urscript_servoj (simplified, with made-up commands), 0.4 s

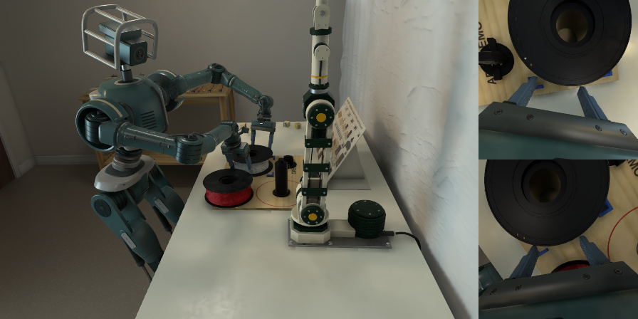R joints 77 -3 -96 84 -106 64 8, 393 170 73, 6 33 -94, 99 -16 0, 80. L joints 98 70 -121 89 -65 66 -92, 430 383 74, -5 -34 -94, -98 18 -1, 79. Torso joints 385. Base. Camera 875 -1164 786, -31 85 -44, 95 31 -6
right: servoj([1.3391, -0.0445, -1.6701, 1.4642, -1.8427, 1.1222, 0.1352])
right: rq_move(70)
left: servoj([1.7102, 1.2265, -2.1076, 1.5501, -1.1304, 1.1453, -1.6075])
left: rq_move(71)
set_torso([0.385])
set_base([0.000, 0.000, 0.0000])

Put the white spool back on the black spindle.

right: servoj([1.3344, -0.0862, -1.6682, 1.4074, -1.8378, 1.1201, 0.1192])
left: servoj([1.7054, 1.2221, -2.1065, 1.5857, -1.1456, 1.1247, -1.5687])
